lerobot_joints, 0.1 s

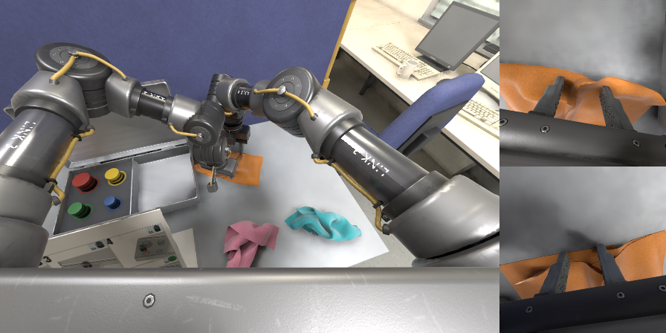R joints 89 -24 -134 38 -60 35 -5, 588 56 15, -4 0 -100, -26 -97 1, 40. L joints 91 12 -115 111 -66 -22 168, 480 92 18, 24 -4 -97, 31 95 4, 52. Torso joints 714. Base. Head 0 56. Camera 121 0 598, 56 0 -83, 0 -100 0
{"right_j1.pos": 89.1, "right_j2.pos": -23.7, "right_j3.pos": -134.1, "right_j4.pos": 37.7, "right_j5.pos": -59.9, "right_j6.pos": 34.6, "right_j7.pos": -4.5, "right_grip.pos": 36, "left_j1.pos": 91.1, "left_j2.pos": 12.0, "left_j3.pos": -115.2, "left_j4.pos": 110.6, "left_j5.pos": -65.7, "left_j6.pos": -21.5, "left_j7.pos": 168.4, "left_grip.pos": 47, "t1.pos": 714.2, "forward.pos": 0.0, "left.pos": 0.0, "turn_left.pos": 0.0, "pan.pos": -0.1, "tilt.pos": 56.2}

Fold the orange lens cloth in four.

{"right_j1.pos": 88.6, "right_j2.pos": -24.0, "right_j3.pos": -134.7, "right_j4.pos": 36.9, "right_j5.pos": -59.7, "right_j6.pos": 35.1, "right_j7.pos": -4.6, "right_grip.pos": 33, "left_j1.pos": 90.8, "left_j2.pos": 12.0, "left_j3.pos": -115.3, "left_j4.pos": 110.2, "left_j5.pos": -65.5, "left_j6.pos": -21.7, "left_j7.pos": 167.9, "left_grip.pos": 47, "t1.pos": 714.1, "forward.pos": 0.0, "left.pos": 0.0, "turn_left.pos": 0.0, "pan.pos": -0.1, "tilt.pos": 56.2}
